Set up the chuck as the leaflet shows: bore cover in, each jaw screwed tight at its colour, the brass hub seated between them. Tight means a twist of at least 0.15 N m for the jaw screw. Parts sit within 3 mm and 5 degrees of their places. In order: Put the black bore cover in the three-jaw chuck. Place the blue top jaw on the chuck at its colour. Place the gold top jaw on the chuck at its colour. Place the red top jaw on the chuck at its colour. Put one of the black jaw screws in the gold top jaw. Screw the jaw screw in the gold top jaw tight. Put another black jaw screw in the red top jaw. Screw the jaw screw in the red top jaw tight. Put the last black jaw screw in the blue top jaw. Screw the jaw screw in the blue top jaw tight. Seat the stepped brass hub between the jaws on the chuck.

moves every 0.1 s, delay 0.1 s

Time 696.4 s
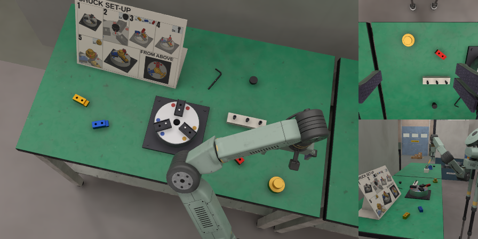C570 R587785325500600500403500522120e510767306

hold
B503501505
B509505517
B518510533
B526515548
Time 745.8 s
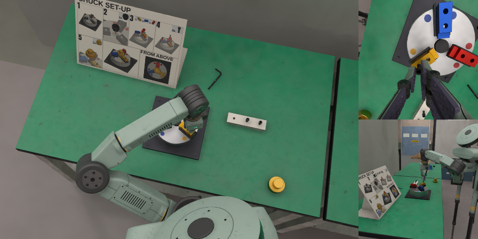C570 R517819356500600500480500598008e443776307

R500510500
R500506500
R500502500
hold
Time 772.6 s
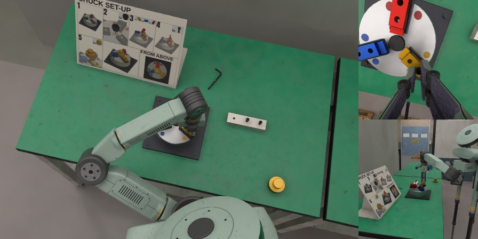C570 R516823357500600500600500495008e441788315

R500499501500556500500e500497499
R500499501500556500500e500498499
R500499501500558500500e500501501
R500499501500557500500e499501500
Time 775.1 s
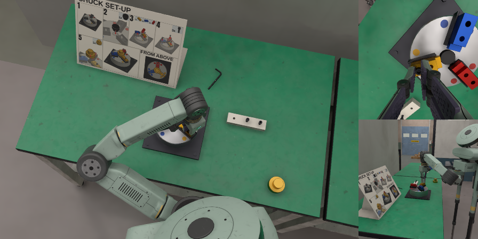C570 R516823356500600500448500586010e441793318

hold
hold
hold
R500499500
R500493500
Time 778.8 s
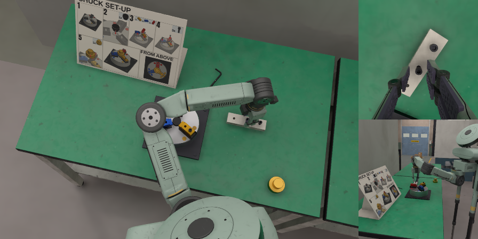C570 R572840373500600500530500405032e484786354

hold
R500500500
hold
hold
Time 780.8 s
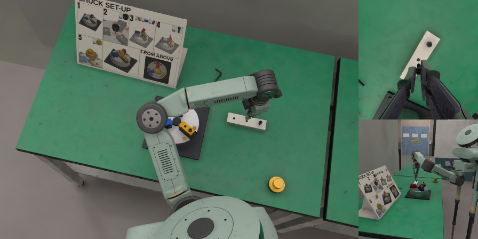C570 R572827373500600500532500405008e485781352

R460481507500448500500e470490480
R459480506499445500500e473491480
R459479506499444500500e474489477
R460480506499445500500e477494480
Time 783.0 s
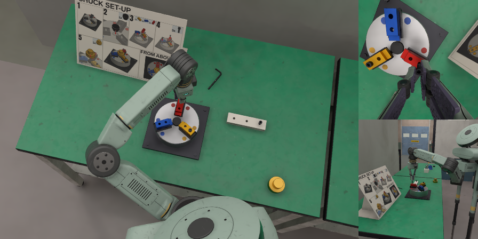C570 R508815383500600500470500596008e450773317

R500500501500490500500
R500499501500489500500
R500499501500490500500e499503502
R500501501500493500500e496510505
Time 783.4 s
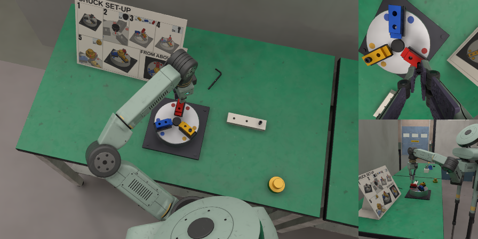C570 R508815384500600500460500592008e451772316

R500503500e495512505
R500505500
R500507500
R500511500
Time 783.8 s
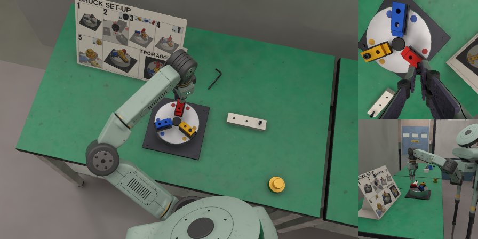C570 R508816384500600500454500589008e449776318

R500513500
R500512500
R500510500
R500506500
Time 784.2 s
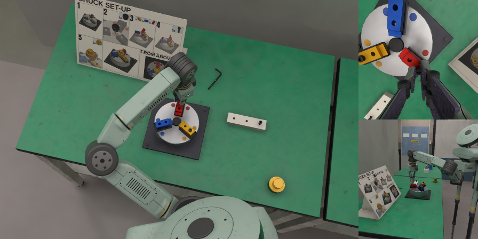C570 R508821384500600500454500589008e448777319

hold
hold
R500501500501525500500
R499501500501549500500e494523511
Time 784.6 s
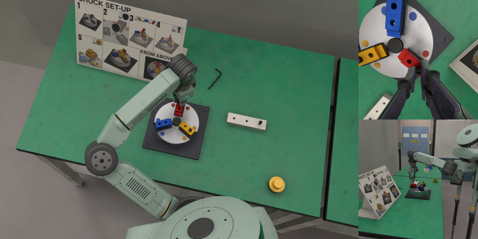C570 R508823384500600500454500589008e448778319

R499501501500560500500
R499501501500560500500
R499501501500561500500e498511505
R499501501500560500500e499504501
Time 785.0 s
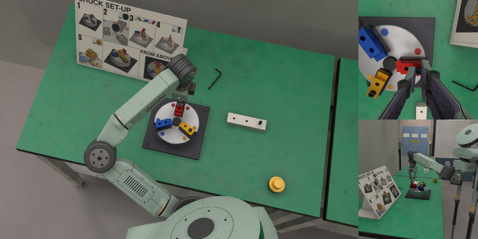C570 R508823384500600500532500595008e446787323

R499501501500560500500e500501500
R499501501500560500500e500499499
R499501501500561500500e500500500
R500500501500560500500e500501501
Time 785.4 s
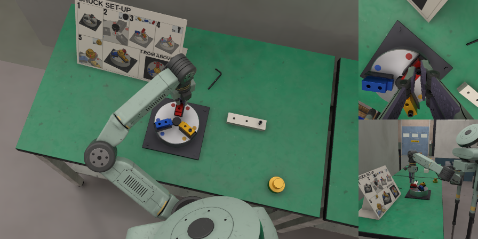C570 R508823384500600500594500535008e446788323

R500500501500560500500e500503502
R500500501501559500500e500499499
R500500501500560500500e500500500
R500500501500559500500e500499500
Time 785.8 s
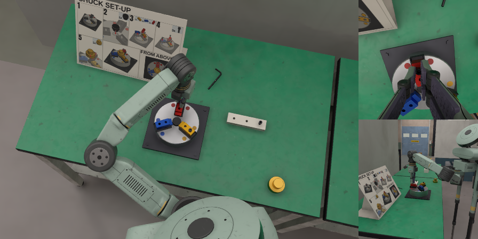C570 R508823384500600500586500449008e446788324

R500500501500560500500e500498499
R500500501501560500500e500500500
R500500501501559500500e500502501
R500500501500560500500e500502501
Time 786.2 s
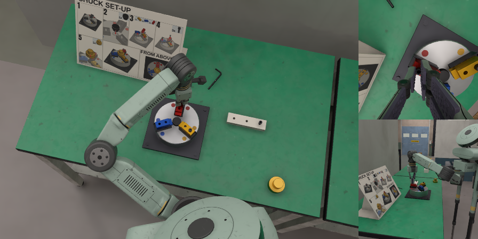C570 R508823384500600500514500401008e446788324

R500500501500560500500e501498500
R500500501501561500500e500500500
R500500500501559500500e500498499
R500500500500559500500e500503502
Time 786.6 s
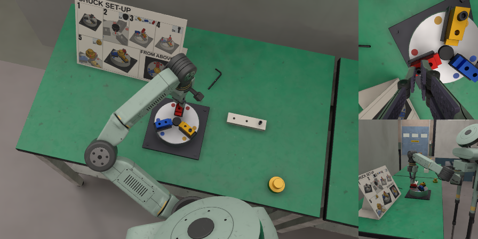C570 R508823384500600500432500427008e446789324

R500500500500560500500e500500500
R500500500501556500514
R500500500501535500500e499505502
R500500501500513500500
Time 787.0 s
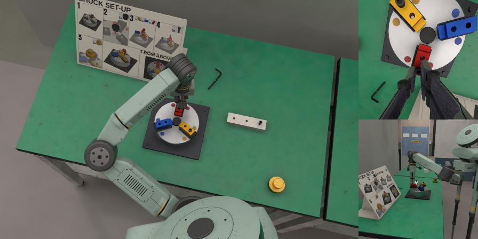C570 R508823384500600500400500504010e446790325

hold
R500500500500496500500
R500501500500475500500
R500500500500453500500
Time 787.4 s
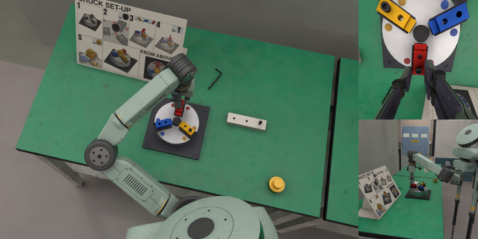C570 R508823384500600500401500514023e446790325

R500499500500443500500
R499500500500439500500e505473486
R499500501500439500500e503484491
R499500501500440499500e501496497
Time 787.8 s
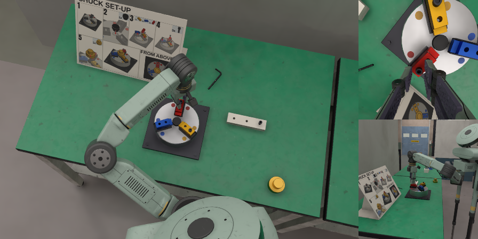C570 R508823384500600500420500440023e447781320

R500500501500440499500e499502500
R499500500500440500500e499501500
R500499499500440500500e501497499
R500500499500440500500e500500499
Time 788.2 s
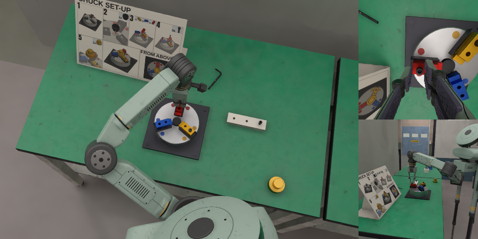C570 R508823385500600500496500400022e447780320

R499500500500440500500e499502500
R499500500500440500500e499500499
R500500500500440500500e499501500
R500500499500439500500e500497498
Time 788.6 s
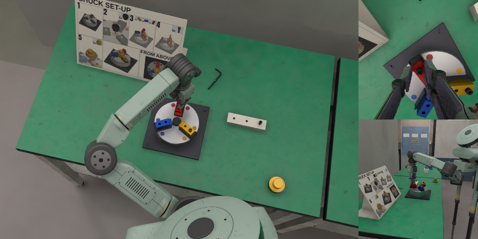C570 R508823384500600500575500433023e447780319

R500500499500440499500e500499499
R500500499500440500500e499503500
R500500500500439500500e500500500
R500500500500440500500e500500500
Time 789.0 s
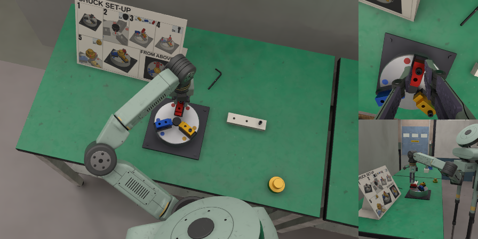C570 R508823384500600500599500517023e447780319

R500500499500440500500e499501500
R501501499500440499500e500500500
R501500500500440499500e500500500
R500500500499441500500e502495498
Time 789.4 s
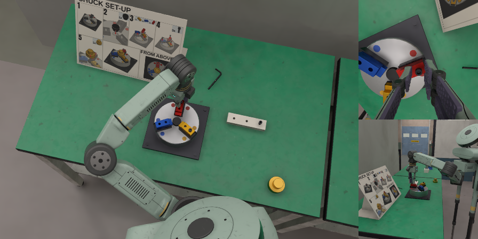C570 R508823384500600501548499588023e447780319

R500500500499440500500e503492497
R501499500500445500477e502494498
R501500500500464500500
R500500500500486500500
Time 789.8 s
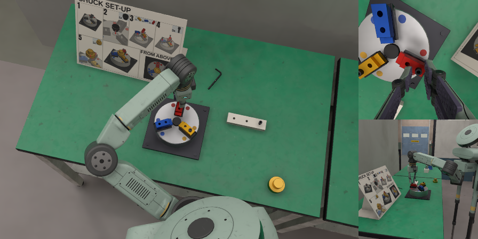C570 R508823384500600500465500594022e448778318

hold
hold
hold
hold
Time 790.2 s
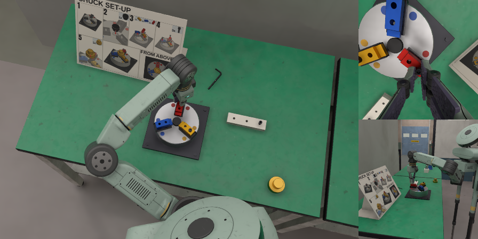C570 R508823384500600500454500589010e448777318

hold
hold
hold
R500500500500525500500
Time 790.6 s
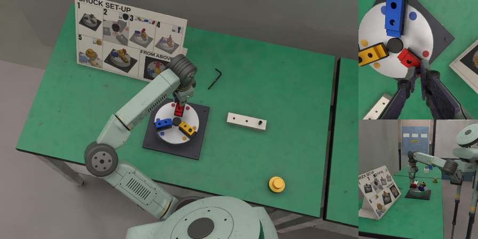C570 R508823384500600500454500589009e448777318

R499500500500550500500e494524512
R499500500500559500500
R499500500500559500500
R499500501500560500500e498513507
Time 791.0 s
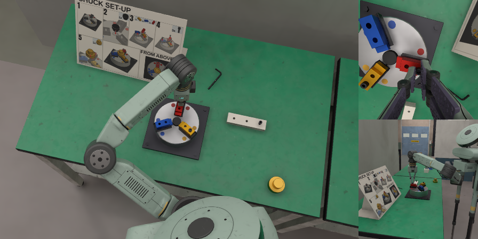C570 R508823384500600500510500600008e446784322

R499500501500560500500e499508504
R499500501500560500500e500500500
R499500501500560500500e500502501
R499500501501559500500e500500500
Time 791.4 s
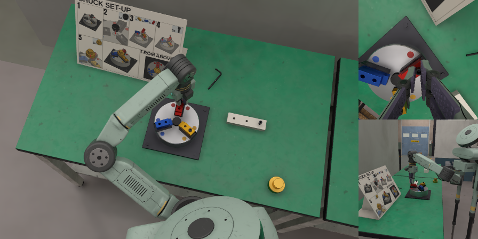C570 R508823384500600500584500554008e446788324

R499500501501559500500e500500500
R500500501500560500500e501498500
R500500501500560500500e501497499
R500500501501561500500e500500500
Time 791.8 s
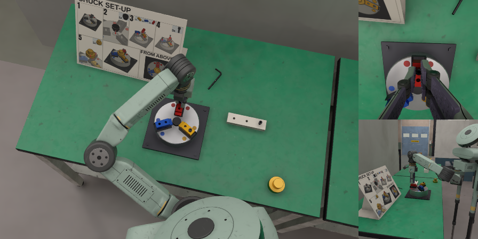C570 R508823384500600500595500470008e446789324

R500500501501559500500e500497498
R500500501500560500500
R500500501500559500500e501500501
R500500501501560500500e500499500
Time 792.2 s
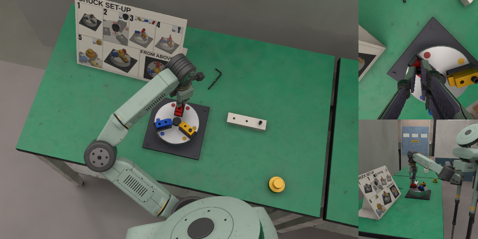C570 R508823384500600500536500407008e446789324

R500500501501561500500e500496498
R500500501501561500500e501497499
R500500500501560500500e501499500
R500500500500560500500e500502501
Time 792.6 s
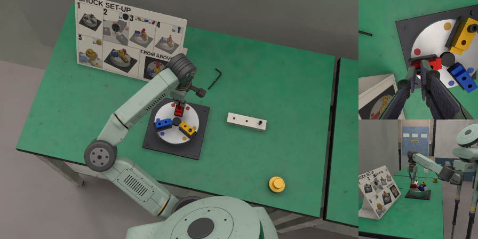C570 R508823384500600500450500413008e446788324

R500500500500560500500e500502501
R500500500501561500500e500498499
R500500500501555500515e500498499
R500500500500535500513
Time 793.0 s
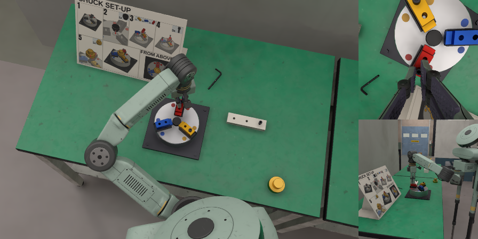C570 R508823384500600500401500485008e446789324

hold
hold
R500500500501496500500
R500500500500475500500
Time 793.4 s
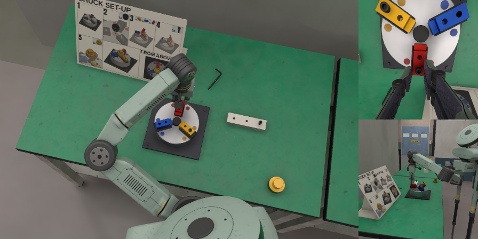C570 R508823384500600500401500516022e446789325

R500500501500453500500
R500500501500442500500
R500500500500441500500
R499500500500439500500e502488493
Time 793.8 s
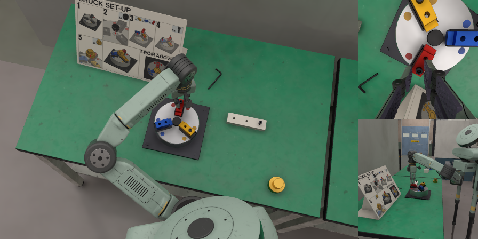C570 R508823384500600500408500460022e447783322

R499499500500440499500e500499499
R499500501500439499500e500498498
R500500500500440500500e500500500
R500500500500440500500e499502501
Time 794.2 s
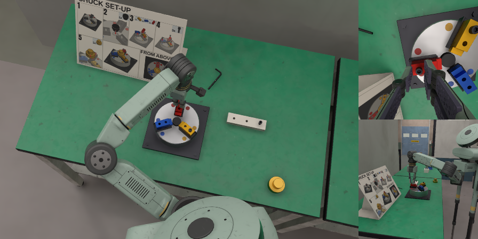C570 R508823385501600500474500404022e447780319

R499500500500440500500e499501500
R499500500500439500500e499502500
R500500499500439500500e501497498
R500500499500439500500e500499499
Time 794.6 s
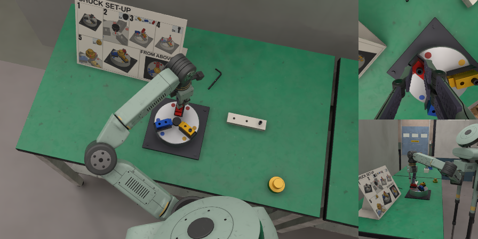C570 R508823384500600500558500419022e447780320

R499500499500439500500e499502501
R500500500500440500500e500500500
R500500500500440500500e500500500
R500500499500440500500e499502500
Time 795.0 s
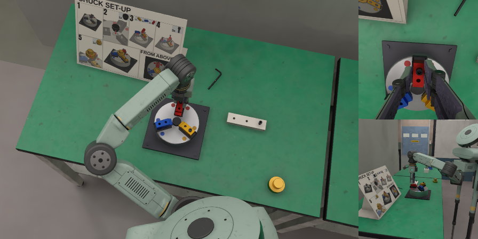C570 R508823384500600500600500495022e447780319

R500500499500441499500e500500499
R501500500500440499500e500500500
R501500500500440500500e501496499
R501500500499441500500e501498500
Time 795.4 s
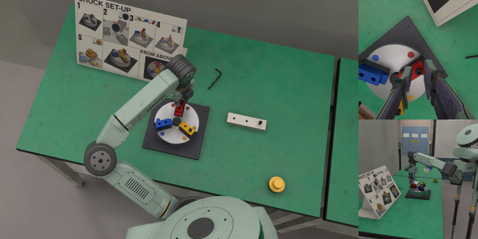C570 R508823384500600500567499575022e447780319

R500500499499440500500e501498499
R500500500500440500500e500499499
R500500500500444500478
R501500500500464500500
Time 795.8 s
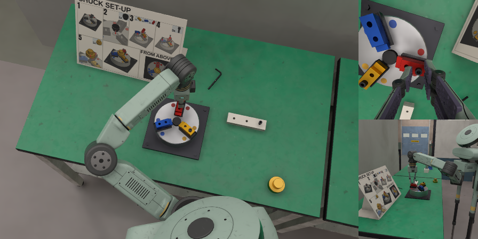C570 R508823384500600500485500599022e447779319

R500500500500486500500
R500500500
R500500500
hold
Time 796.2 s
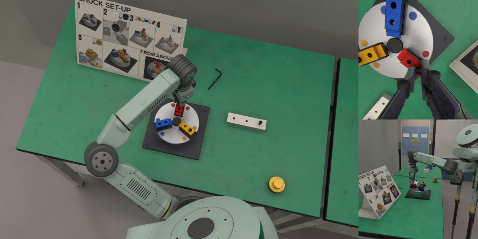C570 R508823384500600500454500589010e448776317

hold
hold
hold
hold
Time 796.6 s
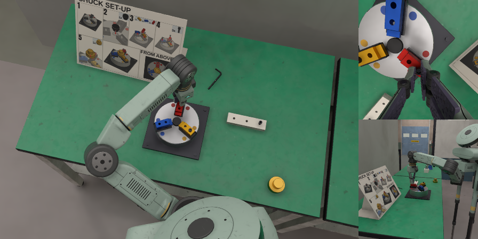C570 R508823384500600500454500589009e448776317

R500500500500525500500e496514507
R499500500500550500500
R499500500500559500500
R499500500500560500500
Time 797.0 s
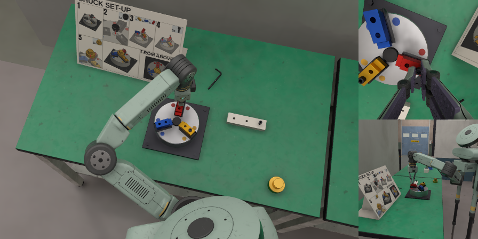C570 R508823384500600500499500600008e447781320

R499500501500560500500
R499500501500560500500e499510505
R499500501500559500500e500502501
R499500501500561500500e500501501
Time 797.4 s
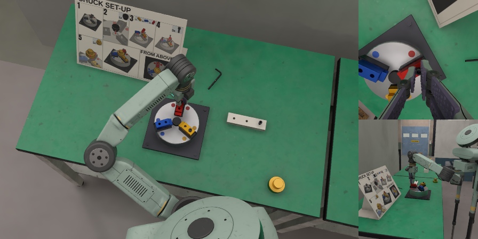C570 R508823384500600500577500564008e446789324

R499500501500560500500e500498499
R500500501501560500500e500500500
R500500501501561500500e500498499
R500500501500561500500e500499500
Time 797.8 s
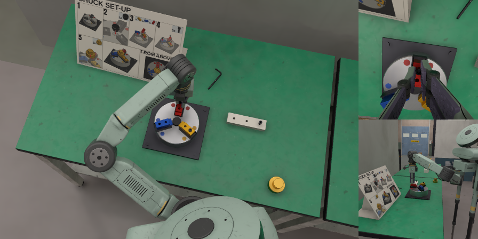C570 R508823384500600500598500480008e446789324

R500500501500560500500e501499500
R500500501500560500500e500502501
R500500501500560500500e500501501
R500500501501560500500e500498499
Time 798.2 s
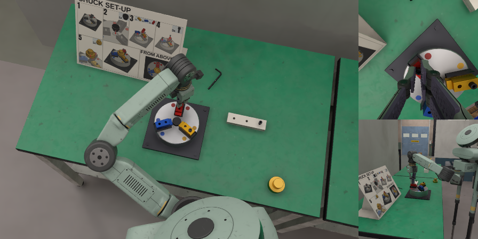C570 R508823384500600500547500412008e446789324

R500500501501561500500e500500500
R500500501500560500500e501497499
R500500501500560500500e500502501
R500500500501561500500e500500500
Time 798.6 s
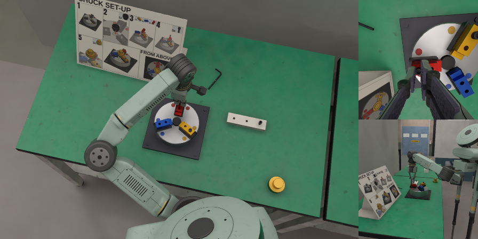C570 R508823384500600500461500408008e446788324

R500500500501560500500e500501501
R500500500501560500500e500498499
R500500500500560500500e500498499
R500500500500557500514e500497498
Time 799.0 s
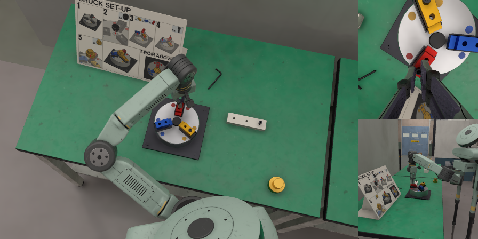C570 R508823384500600500404500473008e446789324

R500500500500536500513
hold
hold
hold
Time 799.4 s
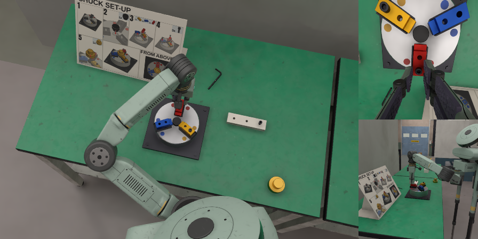C570 R508823384500600500401500516022e446789324

hold
R500500500500496500500
R500500500500476500500
R500500501500453500500
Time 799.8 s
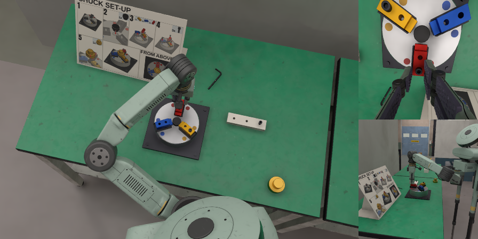C570 R508823384500600500400500509022e446789324

R500500501500441500500e504475487
R500500500500441500500e503483491
R499499500500441500500e502490494
R499500501500440500500e500499499
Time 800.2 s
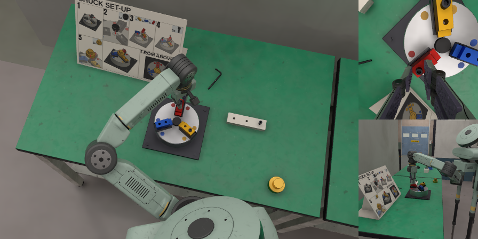C570 R508823384500600500427500432022e447781320

R499500501500440500500e499503501
R499500500500439500500e499501500
R499500500500439500500e499501500
R500500500500440500500e500497498
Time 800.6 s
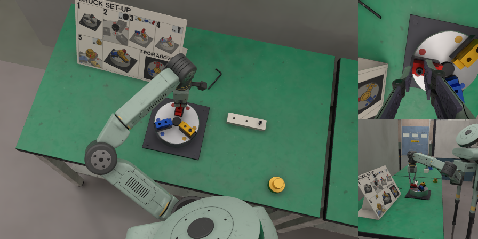C570 R508823385500600500508500400022e447780320

R500500500500441500500e500500499
R499500499500440500500e499503500
R499500499500440500500e499500499
R500500499500439500500e499500499
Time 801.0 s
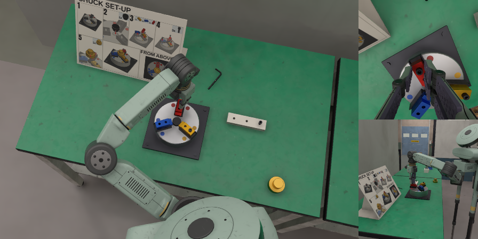C570 R508823384500600500582500443022e447781320

R500500499500439500500e500497498
R500500500500440500500e500500499
R500500500500439500500e499503501
R501500499500439500500e500500499
